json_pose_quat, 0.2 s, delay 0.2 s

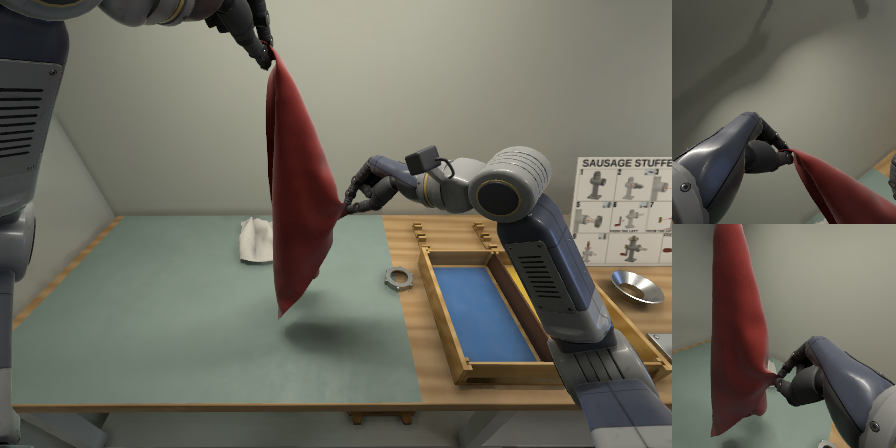R 522 -27 1179, 13 62 -77, 91 25 35, 0, tips 15 41 123, 16 56 124, 7 45 63, -10 43 56, -22 42 51. L 525 88 1401, 62 -16 -77, -74 20 -64, 0, tips 15 -42 126, 17 -52 126, 6 -45 63, -10 -43 56, -22 -41 51. Base. Head 0 38. Camera 121 -1 1453, 79 0 -62, 0 -100 0
{"right": {"position": [0.522, -0.027, 1.179], "rotation": [0.130, -0.530, -0.778, -0.311], "gripper": 0.000, "thumb": [0.015, 0.041, 0.123], "index": [0.016, 0.056, 0.124], "middle": [0.007, 0.045, 0.063], "ring": [-0.010, 0.043, 0.056], "little": [-0.022, 0.042, 0.051]}, "left": {"position": [0.525, 0.088, 1.401], "rotation": [0.206, -0.574, 0.745, -0.269], "gripper": 0.000, "thumb": [0.015, -0.042, 0.126], "index": [0.017, -0.052, 0.126], "middle": [0.006, -0.045, 0.063], "ring": [-0.010, -0.043, 0.056], "little": [-0.022, -0.041, 0.051]}, "base": [0.000, 0.000, 0.000], "head": [0.000, 0.663]}

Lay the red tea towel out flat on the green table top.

{"right": {"position": [0.521, -0.026, 1.176], "rotation": [0.135, -0.530, -0.777, -0.311], "thumb": [0.019, 0.066, 0.110], "index": [0.022, 0.028, 0.109], "little": [-0.021, 0.042, 0.051]}, "left": {"position": [0.525, 0.087, 1.404], "rotation": [0.209, -0.574, 0.744, -0.270], "thumb": [0.019, -0.079, 0.108], "index": [0.024, -0.017, 0.106], "little": [-0.021, -0.041, 0.052]}}
